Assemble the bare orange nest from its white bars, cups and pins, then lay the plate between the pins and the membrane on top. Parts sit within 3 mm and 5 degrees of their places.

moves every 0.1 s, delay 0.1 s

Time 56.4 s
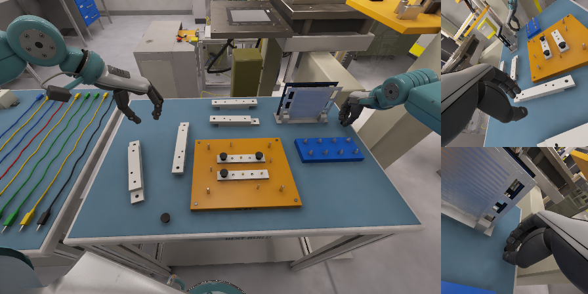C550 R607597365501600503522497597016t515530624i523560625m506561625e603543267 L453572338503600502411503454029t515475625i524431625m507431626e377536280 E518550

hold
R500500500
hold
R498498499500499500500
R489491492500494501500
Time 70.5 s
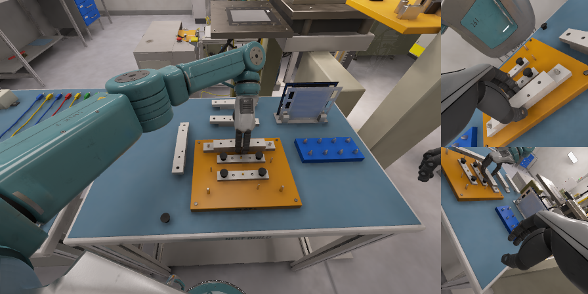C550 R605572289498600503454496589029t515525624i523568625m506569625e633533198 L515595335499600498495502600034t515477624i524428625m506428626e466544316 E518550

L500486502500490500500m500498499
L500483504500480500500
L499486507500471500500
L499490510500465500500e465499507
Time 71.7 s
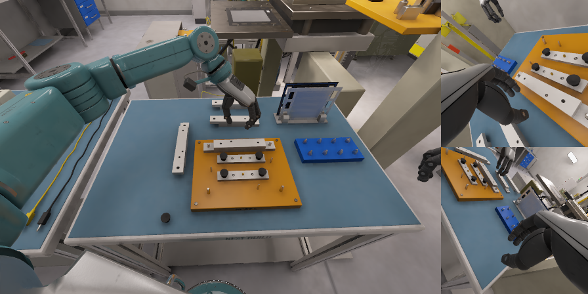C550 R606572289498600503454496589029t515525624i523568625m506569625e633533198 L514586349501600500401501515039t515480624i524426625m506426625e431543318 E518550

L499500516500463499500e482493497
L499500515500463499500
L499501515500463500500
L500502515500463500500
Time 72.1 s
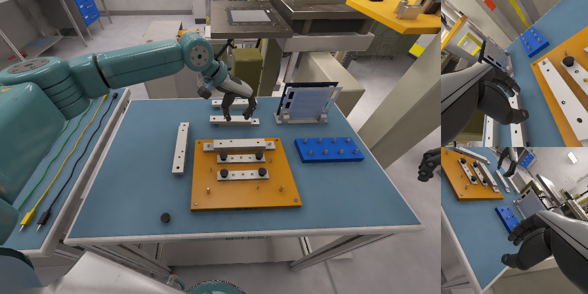C550 R606572289498600503454496589029t515525624i523568625m506569625e633533198 L514586356501600501408501461039t515480624i524426625m506426625e426540318 E518550

L500502516500462500500
L499504515500462500500
L500505514500462500500
L500506514500462500500e521499504
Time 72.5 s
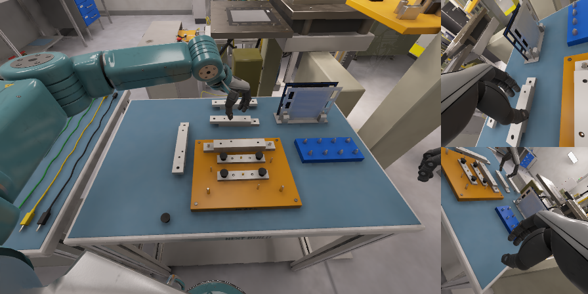C550 R606572289498600503454496589029t515525624i523568625m506569625e633533198 L514587362501600501437501422039t515480624i524426625m506426625e428539318 E518550

L500507513501462500500e526499504
L500509512501464500500e528502503
L500512508500471500500
L499513503500479500500
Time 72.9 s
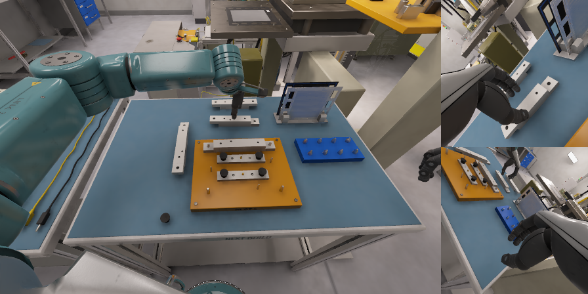C550 R605572289498600503454496589029t515525624i523568625m506569625e633533198 L514590367501600502485502401039t515480624i524426625m506426625e438539320 E518550

L499508501500489501500
L500503500500496501500
L500501500
hold
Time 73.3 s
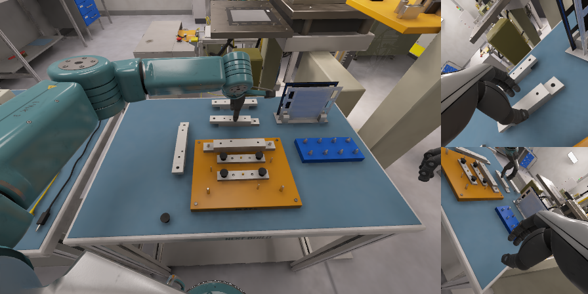C550 R605572289498600503454496589029t515525624i523568625m506569625e633533198 L513593368500600502500502400039t515480624i524426625m506426625e443541320 E518550

hold
hold
L500509500
L499517501
L500518501
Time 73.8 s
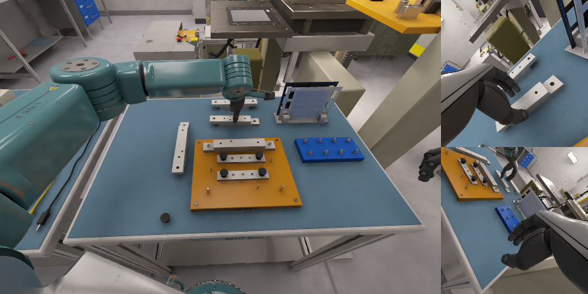C550 R605572289498600503454496589029t515525624i523568625m506569625e633533198 L513597368500600502500502400039t515480624i524426625m506426625e443543319 E518550

L501513501
L500508500
hold
L500500500
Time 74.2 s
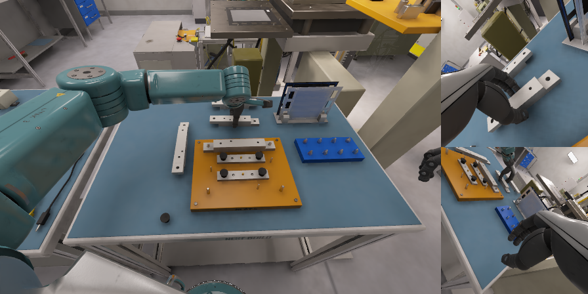C550 R605572289498600503454496589029t515525624i523568625m506569625e633533198 L513601368500600502500502400039t515480624i524426625m506426625e444545319 E518550

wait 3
Lt501494500i500505500m500505500
hold
Lt500494500i500505500m500505500
Lt500495500i500505500m500505500
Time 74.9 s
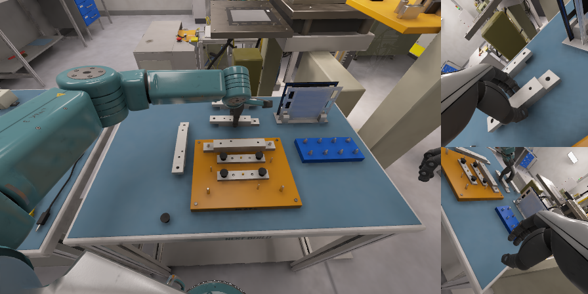C550 R605572289498600503454496589029t515525624i523568625m506569625e633533198 L513601368500600502500502400030t515476624i524431625m506430625e444545319 E518550

Lt500501500i500505500m500505500
Lt500497499i500501499m500501499
Lt501489497i499503499m500503498
Lt501481495i499506498m500506497
L500499500t502481495i499508498m500508497
L500497500i499509498
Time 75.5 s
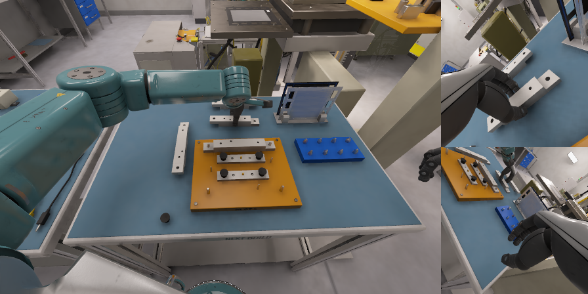C550 R605572289498600503454496589029t515525624i523568625m506569625e633533198 L513601368500600502500502400025t515473624i524433625m507433625e444545319 E518550

L500493500t501483495
L500488500
L500485500
L500482500
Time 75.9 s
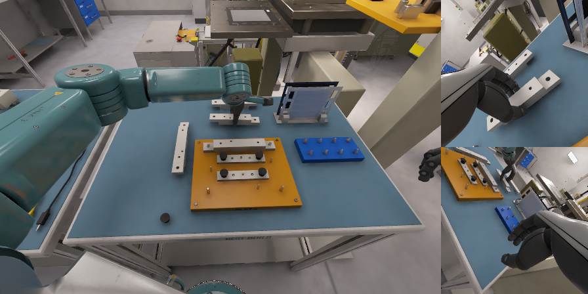C550 R605572289498600503454496589029t515525624i523568625m506569625e633533198 L513598368500600502500502400025t515473624i524433625m507433625e443543319 E518550

L501485500
L501492500
hold
hold
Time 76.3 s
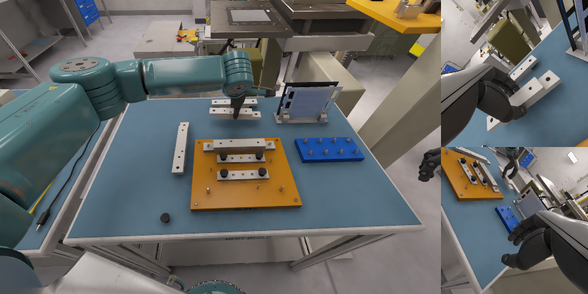C550 R605572289498600503454496589029t515525624i523568625m506569625e633533198 L514593368500600502500502400025t515473624i524433625m507433625e443541320 E518550

L502493495500508499500e493493500
L506487488500517499500e486490500
L511484476500525500500e483491500
L516486466500531500500e484494500
